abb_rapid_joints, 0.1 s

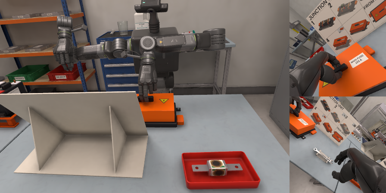R joints 148 99 -92 121 -87 98 -158, 341 -440 192, 0 0 -100, 100 1 0, 28, tips 15 25 124, 24 68 126, 6 69 126, -10 40 66, -21 39 59. L joints 113 10 -91 93 65 -83 82, 538 -65 93, 3 0 -100, -100 7 -3, 10, tips 15 -36 123, 23 -61 125, 6 -61 124, -11 -43 56, -22 -42 51. Torso joints 181. Base. Camera 1242 -24 467, -89 -5 -46, -2 100 -8
T_ROB_R: MoveAbsJ [147.7,98.6,-92.0,120.9,-86.5,98.5,-157.9], vmax, fine, tool0;
T_ROB_R: g_MoveTo 28.1;
T_ROB_R: Set_thumb [14.9,25.3,124.2];
T_ROB_R: Set_index [24.1,68.3,125.9];
T_ROB_R: Set_middle [6.4,68.5,125.5];
T_ROB_R: Set_ring [-9.7,39.9,65.7];
T_ROB_R: Set_little [-21.4,39.1,59.3];
T_ROB_L: MoveAbsJ [113.3,9.5,-91.5,93.0,65.4,-83.4,81.6], vmax, fine, tool0;
T_ROB_L: g_MoveTo 9.8;
T_ROB_L: Set_thumb [15.3,-36.3,123.1];
T_ROB_L: Set_index [22.8,-60.9,124.7];
T_ROB_L: Set_middle [6.0,-61.3,123.9];
T_ROB_L: Set_ring [-10.5,-42.8,55.6];
T_ROB_L: Set_little [-22.1,-42.1,50.8];
Set_torso [181.2];
Set_base [0.0,0.0,0.0];

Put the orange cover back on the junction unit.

T_ROB_R: MoveAbsJ [147.7,98.5,-92.0,120.7,-86.5,98.5,-158.0], vmax, fine, tool0;
T_ROB_R: Set_thumb [14.8,25.3,124.1];
T_ROB_R: Set_index [24.1,69.0,126.0];
T_ROB_R: Set_middle [6.4,68.4,125.5];
T_ROB_R: Set_ring [-9.7,39.8,65.7];
T_ROB_R: Set_little [-20.9,39.3,59.4];
T_ROB_L: MoveAbsJ [112.2,9.4,-92.3,93.2,64.6,-83.0,82.2], vmax, fine, tool0;
T_ROB_L: g_MoveTo 0.0;
T_ROB_L: Set_thumb [20.4,-67.0,108.2];
T_ROB_L: Set_index [20.6,-43.0,117.7];
T_ROB_L: Set_middle [5.2,-45.5,117.1];
T_ROB_L: Set_ring [-10.7,-43.1,55.3];
T_ROB_L: Set_little [-21.5,-41.3,51.1];
Set_base [-0.1,0.1,0.0];
